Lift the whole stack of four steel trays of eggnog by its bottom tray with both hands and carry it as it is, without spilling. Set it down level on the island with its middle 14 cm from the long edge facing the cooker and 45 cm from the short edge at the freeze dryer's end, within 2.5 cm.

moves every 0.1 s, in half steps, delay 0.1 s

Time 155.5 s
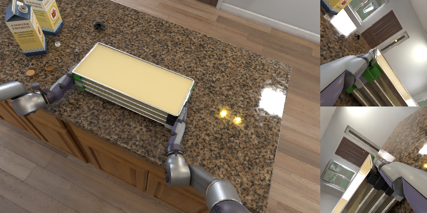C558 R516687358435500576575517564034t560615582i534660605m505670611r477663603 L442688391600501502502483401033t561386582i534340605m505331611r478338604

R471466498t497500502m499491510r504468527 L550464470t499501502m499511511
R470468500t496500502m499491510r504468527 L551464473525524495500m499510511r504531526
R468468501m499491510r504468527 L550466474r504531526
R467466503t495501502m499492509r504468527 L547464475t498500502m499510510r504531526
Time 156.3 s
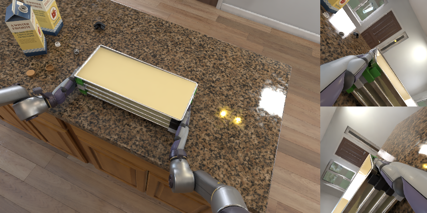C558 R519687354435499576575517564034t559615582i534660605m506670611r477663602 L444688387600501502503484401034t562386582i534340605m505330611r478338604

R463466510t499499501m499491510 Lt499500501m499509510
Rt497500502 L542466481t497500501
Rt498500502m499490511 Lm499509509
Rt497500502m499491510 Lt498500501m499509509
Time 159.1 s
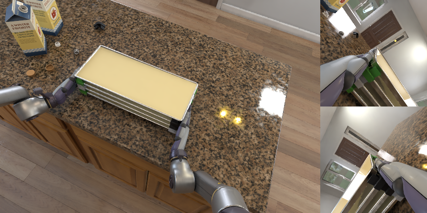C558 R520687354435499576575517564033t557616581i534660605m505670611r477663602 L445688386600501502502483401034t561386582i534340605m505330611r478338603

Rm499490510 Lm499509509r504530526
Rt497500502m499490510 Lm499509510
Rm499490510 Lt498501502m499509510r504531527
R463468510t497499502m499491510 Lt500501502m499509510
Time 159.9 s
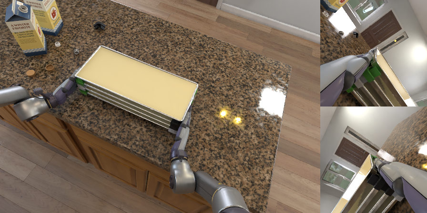C558 R520687354435499576575517564033t558615582i534660605m505670611r477663603 L445688386600500502502483401033t559385581i534340605m506330610r477337603

R465468506t497500502m499490511 L543468478t502501502m499509509r504532527
R466466505t497500501m499490510 L543466478m499509509r504532527
R466466505m499490510 L544466476m499509510r504532527
R469468504t497500501m499490510 L545466474t500501501m499509510r504532527
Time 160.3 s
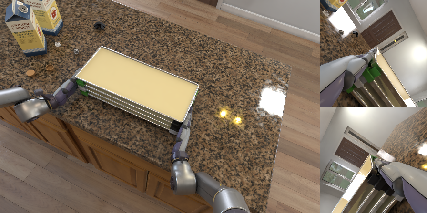C558 R521687352435499576575517564033t557615582i534660605m506670611r477663602 L446688385600500502502483401034t562386582i534340605m505330610r477337603

R470468502t497500501m499490511 L547468475m499509510r504532527
R470468500m499490511 L547466475t499501502m499510510r504532527
R470468500m499490511 L546466472m499510510r504532527
R470468500520478483500m499490511 L547466471t499501502m499510510r504532527
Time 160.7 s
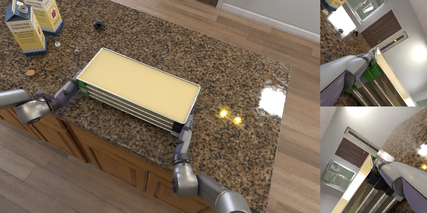C558 R522687351435500576575517564033t556616582i534660605m506670611r477663602 L447688383600500502502483401033t560385582i534340605m505330611r477337603

R471466498t498500502m499490511 L547466471m499509510r504532527
R473468499m499490511 L547466471m499510511r504532527
R474468498520478483500m499490511 L548466469526522498500t499501502m499510511r504532527
R475468496m499490510 L548466469t498500502m499510510r504532527
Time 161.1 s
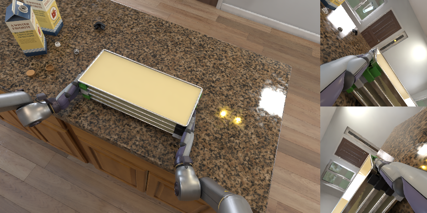C558 R524687348435500576575517564033t557616582i534660605m505670611r477663602 L449688381600501502502483401033t559385582i534340605m505330611r477337603

R476468494m499491510 L549466467m499510510r504532527
R475468496t497500501m499490510 L551468468t499501502m499509510
R478470495m499490511 L549468467t500501501m499509510r504532527
R478470495m499490511 L549468467m499509510r504532527
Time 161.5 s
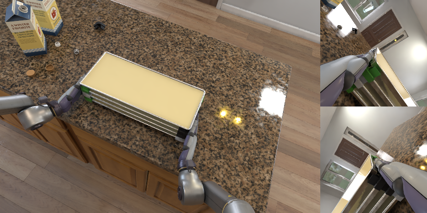C558 R527687345435500576575517564033t557616582i534660605m505670611r477663602 L452688377600501502502483402033t560385582i534340605m505330611r478338603

R476470494t497500501m499490511r504468528 L549468467t500501502m499509510
R476468494m499490511r504468528 L549468467t498500502m499509510
R478468495m499490510r504467528 L549468467t498500502m499509510
R477468497m499490510r504467528 L546468468t500501501m499509509
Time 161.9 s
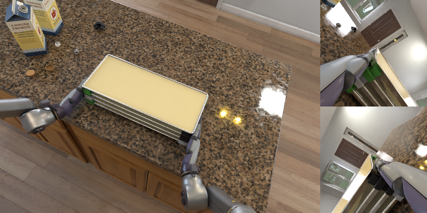C558 R529687341435499576575517564033t555616582i534660605m505671610r477664602 L455688374600501502502483401033t560385582i534340605m505330611r478338603

R474470498m499490510 L545468470m499508509
R474472498m499490511r504467528 L544466471527520496500m499508509
R475472500m499490511r504467528 L544468471t499501502m499509509
R475470500520478483500m499490511r504467528 L544470471t501501502m499508508
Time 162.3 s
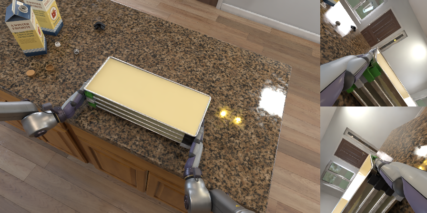C558 R531687338435500576575518564033t555616582i534660605m505670610r477663602 L457688371600501502503483401033t559385582i534340605m505330611r478338603

R472468501m499490511r504467528 L542470472m499508508
R472470501m499490511r504467528 L541470474m499508509
R471472503m499490511r504467528 L542468477t499501501m499508509
R471472503m499489511r504467528 L542468477m499508509
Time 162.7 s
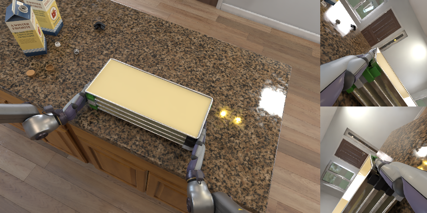C558 R533686336435500576575517564033t555616582i534660605m505670611r477663602 L458688369600501502502482402034t561386582i534340605m505330611r478338603

R471472503m499490511r504467528 L540468476m499508509
R469472504m499489511r504467528 L539468478m499508509
R469472506m499489511r504467528 L538470479t503502501m499508509
R468470508m499489511r504467528 L536470478m499508508
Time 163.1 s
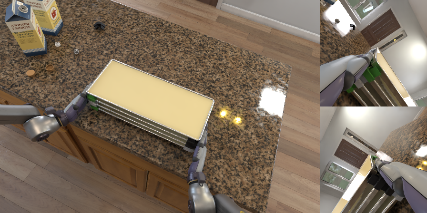C558 R534687335435500576575518564033t555616582i534660605m506670611r477663602 L460688367600501502502483402033t559385581i534340605m505330611r478338603

R468470508m499489511r504467528 L536470478t504502501m499508508r504532526
Rm499490511r504467528 Lm499508508r504532526
Rm499490511r504467528 L536468483m499508508
R466472509m499490511r504467528 Lt502501502m499508508r504531526
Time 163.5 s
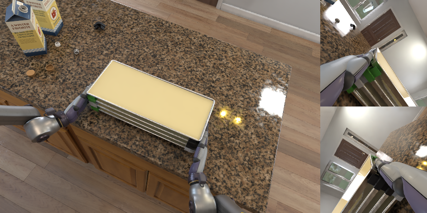C558 R535686334435500576575517564033t555616582i534660605m505670611r477663602 L460688367600501502503483402033t560386581i534340605m505331611r478338604

Rm499489511r504467528 L534468482526522498500t500501502m499508509r504530526
Rm499489511r504467528 Lt498500502m499507508
Rm499489511r504467528 Lt495500502m499508508r504531526
Rm499489511r504467528 Lm499508508
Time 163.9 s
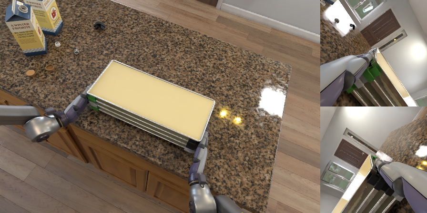C558 R535687334435500576575518564033t555616582i534660605m506670611r477663602 L460688366600501502502483402033t560385582i534340605m505330611r477337603

Rm499489511r504467528 Lt495500502m499508508
Rm499489511r504467528 Lt498501502m499508509r504532527
Rm499489512r504467528 Lt499501502m499508509
Rm499488512r504467528 Lm499508509
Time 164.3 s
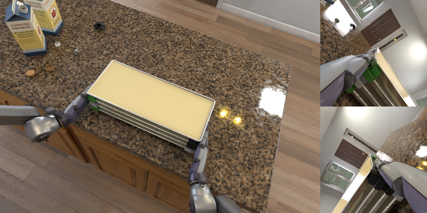C558 R535686334435500576575517564033t555616582i534660605m505670611r477663602 L460688367600501502502483402033t557385582i534340605m506330611r478338604

R465472511t498500501m499488512r504467528 Lt500501501m499508509r504532526
Rm499489512r504467528 L534468482m499508509r504532526
R466472509m499489512r504467528 Lt500500501m499508508r504532526
R468472510m499489512r504467528 L537468481t503501501m499508508r504531526
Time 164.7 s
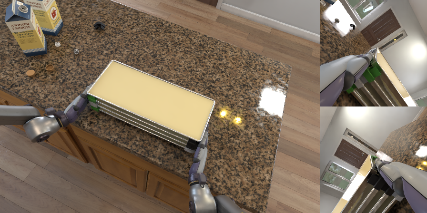C558 R535687334435500576575517564033t555616582i534660605m506670611r477663602 L460688366600501502502483402033t557385582i534340605m505330611r478338604

R468472508m499489512 L538470479t501501501m499507508r504531526
R468472508m499489512r504467528 L538470479t498500501m499508509r504531526
R468472506m499489511r504467528 L536470478m499507509r504531526
R468474506m499489511r504467528 L538468479t500501501m499508508r504531526
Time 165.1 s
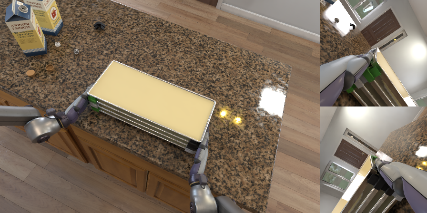C558 R535687333435500576575517564033t555616581i534660605m505670611r477663602 L461688366600501502503483402033t558385581i534340605m506330611r478338604

R470472505m499489511r504467528 L539468478t499501502m499507508r504531526
R472470506m499489511r504467528 L540470476t500501502m499510511r504531526
R473470504m499489511r504467528 L541472474m499510511r504531526
R471472503m499489511r504467528 L541472474m499510510r504531526
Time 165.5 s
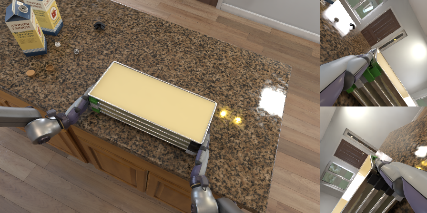C558 R536687332435499576574518564033t555616581i534660605m506670611r477663602 L462688364600501502503483402033t558385582i534340605m505330612r478338604

R472472501m499489512r504467528 L541470474t499500501m499510510r504531526
R472472501m499489512r504467528 L541470474m499510509r504531526
R474472502m499489512r504467528 L542470472m499506506r504531526
R475472500m499489512r504467528 L543474471t498500501m499506506r504531526
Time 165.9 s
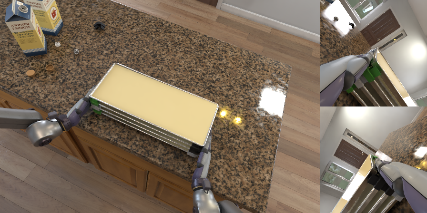C558 R538687330435500576574518564033t555616581i534660605m505670611r477663602 L463688363600501502503483401033t559385582i534340605m506331611r478338604

R476470499m499489512r504467528 L544474469m499507508r504531526
R476472499m499489512r504467528 L544474469m499508508r504531526
R476474499m499490511r504467528 L544472469m499508508r504531526
R477474497t498500502m499490510r504467528 L544470469526520498500m499507508r504531526
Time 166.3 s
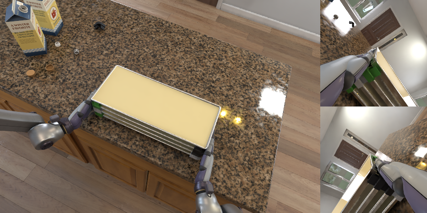C558 R540687327435500576575517564033t555616581i534660605m505670611r477663602 L465689360600501502502483402033t558385581i534340605m505330611r478338603

R477472497m499491510r504467528 L546470468m499509509r504531526
R477472497m499490510r504467528 L546474468m499509509
R477472497m499489511r504467528 L545476467m499508508r504530526
R478472495t498500501m499489511r504467528 L546476465t498501502m499509509r504530526
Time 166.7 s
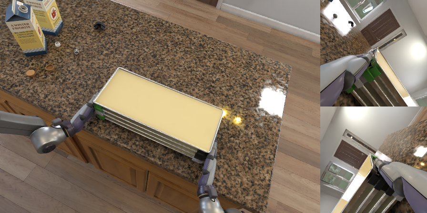C558 R542688324435499576574518564033t556616582i534660605m505670611r477663602 L468689357600502503503483401033t559385581i534340605m506331611r478338604

R477472497m499489511r504467528 L545474467m499509509r504530526
R477474497m499489511r504467528 L545474467m499509510r504531526
R477474497m499489511r504467528 L545474467t501501502m499508509r504531526
R477474497m499489511r504467528 L545474467t502502502m499508510r504531526
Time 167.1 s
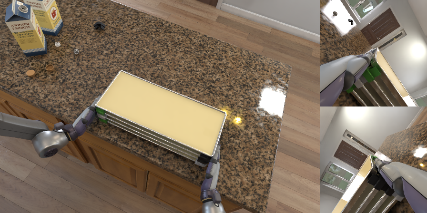C558 R545688321435500576575518564033t556616582i534660605m506670611r477663602 L470689353600501503503483402033t557385581i534340605m505331611r478338603

R476474499m499489512r504467528 L544474469t500501502m499508509r504531526
R475472500m499488512r504467528 L541474470m499507508r504531526
R472472501m499488512r504467528 L541474470t500501502m499506507r504531526
R472472501m499489512r504467528 L541474470m499506507
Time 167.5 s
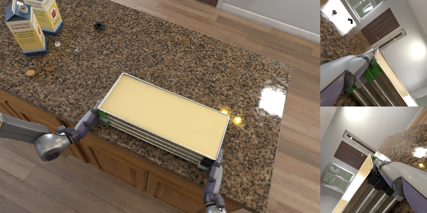C558 R547688318435499576575518564033t556616582i534660605m506670611r477663602 L472689350600501503503483402033t558385581i534340605m506330611r478338604

R474474502m499489512r504467528 L542474472m499506506r504531526
R473474504m499489512r504467528 L541474474m499508509
R470474505m499489512r504467528 L539472473t499501502m499507508
R470474505m499489512r504467528 L537472472m499506507
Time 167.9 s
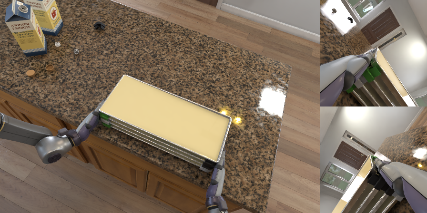C558 R548688316435500576575517564033t556616582i534660605m506670611r477663602 L474690349600501503503483402033t558385581i534340605m505330611r478338604

R470474505t498500502m499489512r504467528 L539472473m499508508r504531526
R469474506m499490510r504467528 L538474475t500501502m499508508
R468474508t499499502m499490510r504467528 L537474477m499507507
R467474507t499499502m499490510r504467528 L535474476m499506506
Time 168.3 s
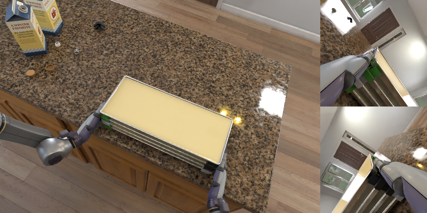C558 R549688315435499576575518564033t558615582i534660605m506670611r477663602 L475690347600501503503483402033t558385581i534340605m505330611r478338604

R468474508m499489511r504467528 L535474476m499506506
Rt500499501m499489511r504467528 L535474478m499506507
R467474512m499489511r504467528 L535474480t499501503m499507508r504530526
R465476511m499489511r504467528 L534474479m499507508r504530526
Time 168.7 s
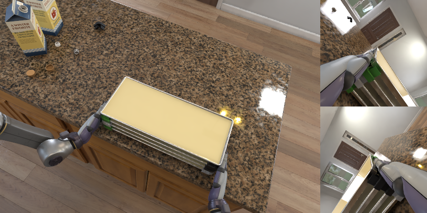C558 R550688314435499576575517564033t557615582i534660605m506670611r477663602 L476690346600501503503483402033t558385581i534340605m506330611r478338604

R465476511t498500501m499489512r504467528 Lm499506507r504531526
R465476511m499488512r504467528 L534476479t497501502m499506507r504531527
R465476511t498500501m499489512r504467528 Lm499506507r504531527
R464478513t498500501m499489512r504467528 L533476481m499506507r504532527
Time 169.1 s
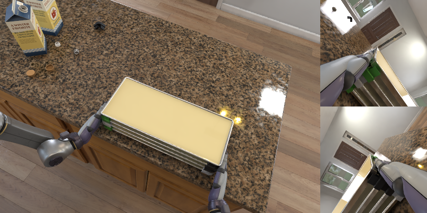C558 R550689314435499576575517564033t556616582i534660605m506670611r477663602 L476690346600501502503482402033t557385582i534340605m505330611r477337603

R464478513m499489512r504467528 L533476481t500501503m499506507r504532527
R464478513t498500501m499489512r504467528 L533478481t502502503m499506507r504532527
Rt498500501m499489511r504467528 L533478481t500501503m499506506r504532527
R464476513m499490511r504467528 L533478481t498501502m499505506r504532527
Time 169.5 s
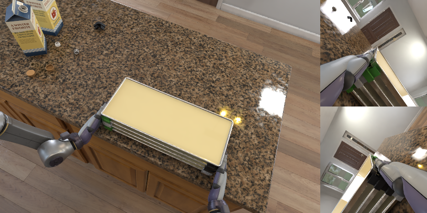C558 R550689314435499576575517564033t555616582i534660605m505670611r477663602 L476691346600501502503483402033t558385582i534340605m506330611r477337603

R464478513517476484500m499490511r504467528 Lm499506506r504532527
Rm499489511r504467528 L533476481m499506506r504532527
R464476513m499489511r504467528 L533478481m499506506r504532527
R464476513m499489511r504467528 Lt500501503m499506506r504532527
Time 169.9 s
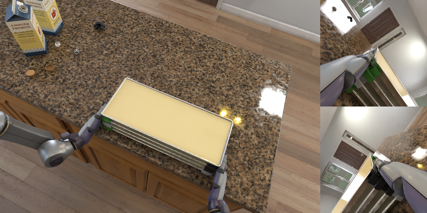C558 R550690314435500576574517564033t555616581i534660605m506670611r477663602 L476691346600501502503483401033t557385582i534340605m506330611r477337603

Rm499489511r504467528 L533478481m499507507r504532527
R464476513m499489511r504467528 Lm499507508r504532527
Rm499489511r504467528 Lt495500502m499507508r504532527
Rm499489512r504467528 Lt496500502m499507508r504532527
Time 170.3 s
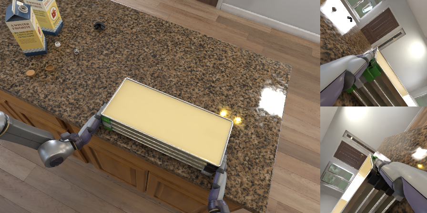C558 R550690314435500576574517565033t555616581i534660605m505670611r477663602 L476692346600501502503484401033t560386582i534340605m505330611r478338603

Rm499488512r504467528 Lt496500502m499506507r504532527
Rt498500502m499489512r504467528 Lt495500502m499506507r504532527
Rm499489512r504467528 Lm499506507r504532527
R467476512m499489512r504467528 L533478481522520498500m499506507r504532527
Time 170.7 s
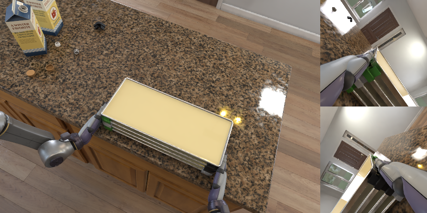C558 R550690314435500576575517564033t556616581i534660605m506670611r477663602 L476692346600502502503484401033t558385581i534340605m506330611r478338603

R467478512518478487500t499499502m499489512r504467528 L530480482t496500503m499506507r504532527
R469480511515480488500t499498502m499489512r504467528 L527482483522518498500t497500503m499506506r504532527
R472482510515482490500t500498502m499489511r504467528 L526482485519516499500m499506506r504532526
R475484509515484490500t498500501m499490510r504468527 L524484485514516499500t496500502m499505505r504531526
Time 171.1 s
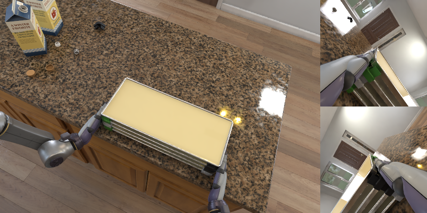C558 R550690314435500576575517564033t556615582i534660605m505670612r478662603 L476692346600502503503484401033t560385582i534340605m506331612r478338604

R477486508512486490500t498501501m499490510r504468526 L520486488514514499500t496500502m499505505r504531525
R479488505508486493500t498501500m499491509r504469525 L517490489513512498500m499505505r504530525
R482488504507488495500m499492508r504470524 L515490490511510497500t496500501m499505505r504530524
R485490503507490495500t500500499m499493507r504471523 L512492490508510498500t496499500m499504505r504528523
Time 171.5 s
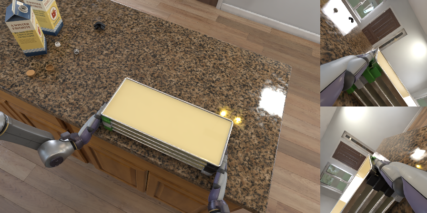C558 R551691314436500577576518563032t556615583i534660605m505667614r478659607 L475692347600502504505483402032t559386583i534340605m506333614r478341608

R486492501506490497500t500500499m499494506r504471522 L510494489507508499500t496499500m499503504r504527521
R487494500505492498500t502499499m499495505r504473521 L509494491505506498500t497498499m499502502r503525520
R488494501505494498500t504499500m499496504r503476519 L507496490504506497500m499500500r503524519
R492494498504494497500t504500500m499498502r503478518 L502496492m499499499r503524518
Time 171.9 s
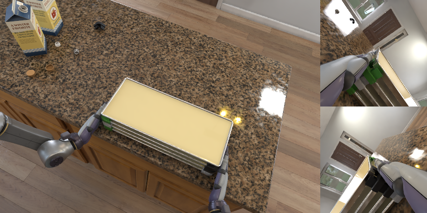C558 R552691314437500578576519562031t556615582i534660605m505664617r478655612 L475692347600503506506482402030t555385583i534340605m506336617r478345612

R498494495t504500500m499499501r503479517 L497494494t501500499m500495495r503523517
R504492493m499500500r503478517 L492492498t505501499m500495495r503521516
R506490492t502499500m500506493r503481514 L489490499t507502499r503519514
R510488489t501500500m500507492r502484512 L486488501m500499498r502516512
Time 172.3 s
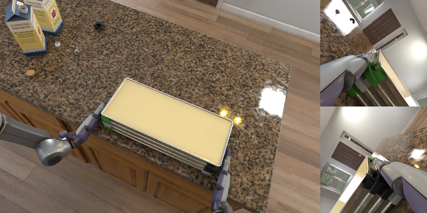C558 R554691313436501577576519563031t561614582i534660605m505663619r479650617 L473692348600502504504482402032t557384582i534340605m506331612r479350617

R515484490r502487509 L482484504m500499499r502512509
R517476489r502491506 L481476506r502509506
R519466490m500501499r501494504 L479466505r501505503
R516460491r501498501 L481460506r501503501
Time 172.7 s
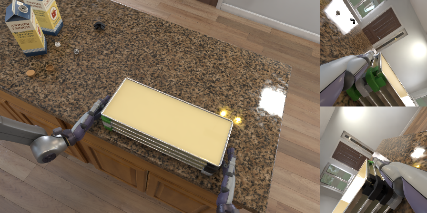C558 R557688310435500576575519564034t561614582i534660605m506669611r480641624 L469689349600501503503482402034t561386581i534340605m505330611r480358623

R517454493r499511491 L482454509r499489491
R515440490r498516487 L482440504r498485488
R512430486r499513489 L483430498r499487489
R509422480r499510490 L480424494r499490490
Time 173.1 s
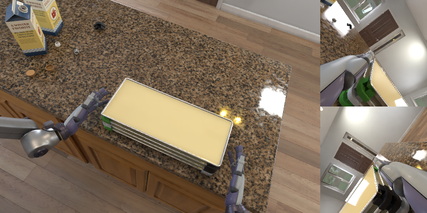C558 R561677308435500576575517564034t562614582i534660605m505670611r479653615 L465678350600501503503484401034t561386582i534340605m506330611r479348615

R507422479 L481422492r499493493
R504428480r500504495 L482426491
R502438483502500501500 L485438490
R499452488 L489452492
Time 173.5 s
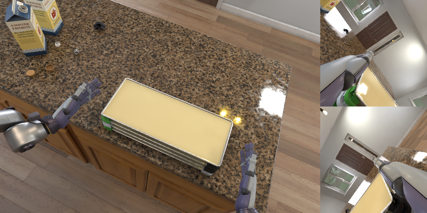C558 R562661304435500576575517564034t561614582i534660605m506670611r478660607 L461663349600501503503484401034t561386581i534340605m505330611r478340606

R499468493 L494468494r500499499
R500482496 L499484497r500499498
R501492498
L500500500
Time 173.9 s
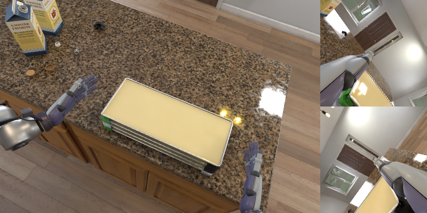C558 R562655303435500576575517564034t561614582i534660605m505670611r478660606 L460657348600502503503484401034t561386581i534340605m505330611r478339605

hold
hold
hold
hold
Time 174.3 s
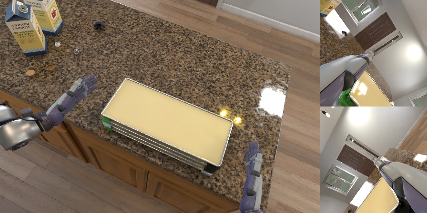C558 R562655303435500576575517565034t561614582i534660605m506670611r478660606 L460657348600501503503484401034t561386581i534340605m506330611r478338605

hold
hold
hold
hold
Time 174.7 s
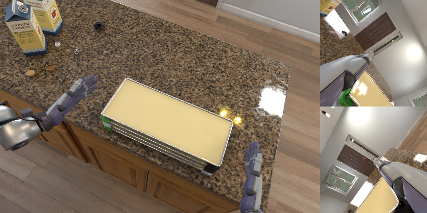C558 R562655303435499576575517565034t561614582i534660605m506670611r478660606 L460657348600501503503484401034t561386581i534340605m506330611r478338605

hold
hold
hold
hold
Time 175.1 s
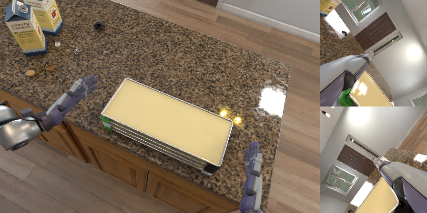C558 R562655303435499576575517565034t561614582i534660605m506670611r478660606 L460657348600501503503484401034t561386581i534340605m505330611r478338605

hold
hold
hold
hold
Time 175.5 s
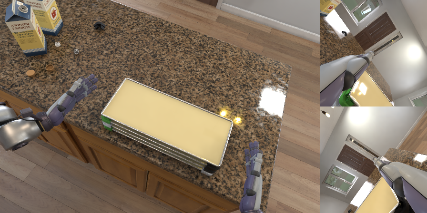C558 R562655303435499576575517565034t561614582i534660605m506670611r478660606 L460657348600501503503484401034t561386581i534340605m505330611r478338605

done
